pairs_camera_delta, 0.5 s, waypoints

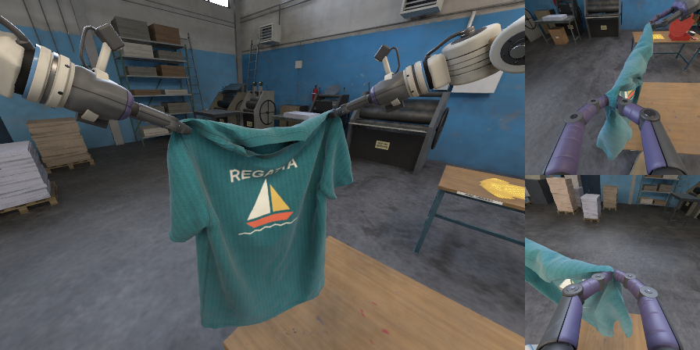R 184 -153 489, -68 17 72, 65 -32 69, 0, tips 0 -8 147, 0 7 148. L -146 -83 350, 57 15 81, 76 27 -59, 0, tips 0 5 147, 0 -9 148. Base. Head -13 24. Camera 805, 0 -91 -41

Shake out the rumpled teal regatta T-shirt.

R: position x=+36 y=-27 z=+66 rotation rx=+2.2 ry=+13.2 rz=+8.0 thumb thumb_x=+0 thumb_y=+27 thumb_z=-16 index index_x=+0 index_y=-41 index_z=-28 | L: position x=+69 y=-9 z=+16 rotation rx=+1.8 ry=-1.3 rz=-2.2 thumb thumb_x=+0 thumb_y=-27 thumb_z=-16 index index_x=+0 index_y=+39 index_z=-26 | base forward=+0 left=+0 turn_left=+0.0 | head pan=+0.0 tilt=+0.1
